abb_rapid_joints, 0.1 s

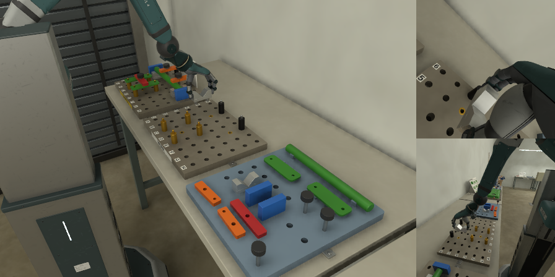R joints 81 45 113 -15 0, 162 -538 985, 0 0 -100, 16 -99 0, 71, tips 15 6 124, 24 91 125, 6 91 125. Torso joints 814. Base. Camera -961 -228 1529, 81 -23 -54, -32 -95 -6
MoveAbsJ [81.0,45.4,112.9,-15.3,-0.3], vmax, fine, tool0;
g_MoveTo 70.7;
Set_thumb [14.9,5.6,124.4];
Set_index [23.8,91.2,125.2];
Set_middle [6.5,91.5,125.1];
Set_torso [813.6];
Set_base [0.0,0.0,0.0];

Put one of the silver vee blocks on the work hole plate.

MoveAbsJ [81.0,45.2,113.0,-15.3,-0.3], vmax, fine, tool0;
g_MoveTo 56.0;
Set_thumb [16.2,26.0,123.3];
Set_index [23.0,81.6,125.5];
Set_middle [6.1,81.5,124.4];
Set_base [29.8,-0.1,-0.3];
